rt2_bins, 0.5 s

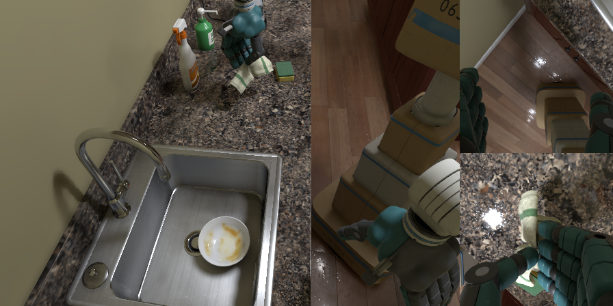R 432 -488 1049, -1 -1 -100, 17 -99 1, 0, tips 0 -10 176, 43 14 182, 14 14 182, -14 14 182, -43 13 182. L 652 242 1037, 0 0 -100, 0 -100 0, 156, tips 0 97 180, 43 -93 183, 14 -93 183, -14 -93 183, -43 -93 183. Camera 974 258 1650, -32 -56 -77, -81 58 -8

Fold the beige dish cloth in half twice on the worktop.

0 147 132 129 128 127 101 255 128 128 128 128 128 128 128 128 128 128 128 128 128 128 128 128 128 128 128 128 128 0 128 128 128 128 128 128 128 128 128 128 128 128 128 128 128
